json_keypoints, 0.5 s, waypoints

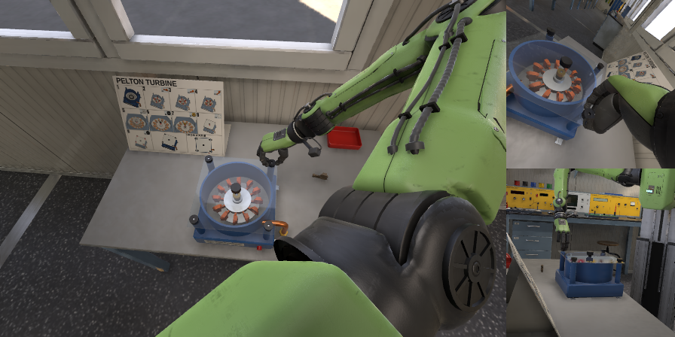R 385 -333 176, 0 0 -100, 73 69 -1, 17, tips 14 30 124, 24 61 125, 6 62 125, -10 42 56. Base. Head -37 57. Camera 104 -42 759, 43 -33 -84, -61 -80 0
{"arm": {"points": [385.9, -332.4, 295.8, 371.9, -345.6, 175.9, 398.8, -320.1, 175.7], "thumb": [13.7, 29.7, 123.8], "index": [24.4, 61.2, 125.1], "middle": [6.0, 62.2, 124.7], "ring": [-10.0, 42.4, 55.8]}, "base": [0.0, 0.0, 0.000], "head": [-0.651, 1.001]}

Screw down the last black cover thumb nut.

{"arm": {"points": [384.5, -332.1, 293.0, 375.7, -337.6, 173.0, 395.7, -328.8, 173.1], "thumb": [18.0, 49.8, 117.7], "index": [22.1, 50.8, 121.6], "middle": [5.6, 53.1, 121.1], "ring": [-10.0, 42.0, 56.5]}, "base": [-0.2, 0.0, 0.000]}
